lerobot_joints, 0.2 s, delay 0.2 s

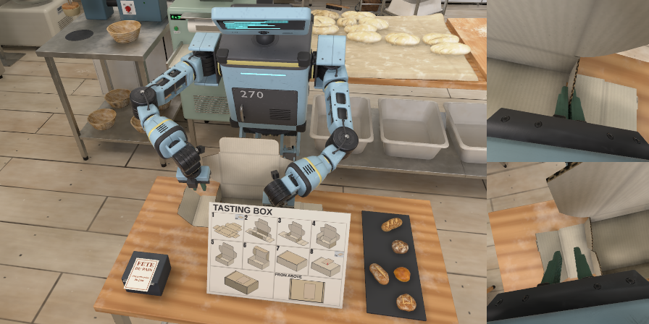R joints 105 33 -97 83 -77 91 -134, 484 -192 116, -33 2 -94, -4 100 4, 24. L joints 82 14 -76 63 88 -106 50, 453 103 31, -55 -1 -84, -1 100 0, 2. Torso joints 461. Base. Camera 1544 196 1164, -75 -15 -64, -17 98 -4
{"right_j1.pos": 104.6, "right_j2.pos": 33.2, "right_j3.pos": -97.2, "right_j4.pos": 82.7, "right_j5.pos": -77.3, "right_j6.pos": 91.3, "right_j7.pos": -133.9, "right_grip.pos": 22, "left_j1.pos": 82.1, "left_j2.pos": 14.2, "left_j3.pos": -75.8, "left_j4.pos": 62.7, "left_j5.pos": 88.0, "left_j6.pos": -106.0, "left_j7.pos": 49.6, "left_grip.pos": 2, "t1.pos": 460.6, "forward.pos": 0.0, "left.pos": 0.0, "turn_left.pos": 0.0}

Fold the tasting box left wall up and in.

{"right_j1.pos": 102.3, "right_j2.pos": 43.9, "right_j3.pos": -99.0, "right_j4.pos": 80.8, "right_j5.pos": -79.1, "right_j6.pos": 87.4, "right_j7.pos": -147.4, "right_grip.pos": 0, "left_j1.pos": 81.5, "left_j2.pos": 14.0, "left_j3.pos": -75.9, "left_j4.pos": 61.7, "left_j5.pos": 88.1, "left_j6.pos": -105.6, "left_j7.pos": 49.3, "left_grip.pos": 3, "t1.pos": 459.1, "forward.pos": 0.0, "left.pos": -0.2, "turn_left.pos": 0.0}
